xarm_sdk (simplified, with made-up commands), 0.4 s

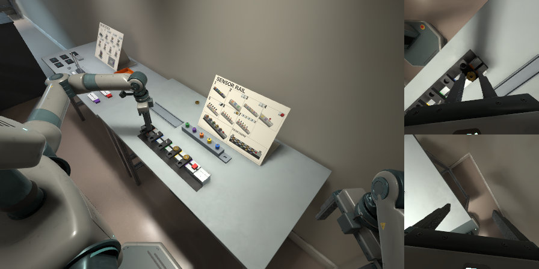R 525 -498 244, 0 0 -100, -65 -76 0, 128. L 528 385 79, 0 0 -100, 56 83 0, 40. Base. Camera 174 -387 814, 48 51 -71, 71 -70 -1
right.set_servo_cartesian([524.9, -498.3, 244.4, -180.0, 0.0, -40.7])
right.set_gripper_position(850)
left.set_servo_cartesian([527.5, 385.1, 78.7, -180.0, -0.1, 146.0])
left.set_gripper_position(267)
base.move(0.0, 0.0, 0.0)

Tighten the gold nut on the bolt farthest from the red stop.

right.set_servo_cartesian([524.9, -498.0, 244.7, -180.0, 0.0, -40.7])
left.set_servo_cartesian([527.3, 385.2, 79.0, -180.1, -0.1, 194.6])
left.set_gripper_position(234)
base.move(-0.1, -0.1, 0.0)
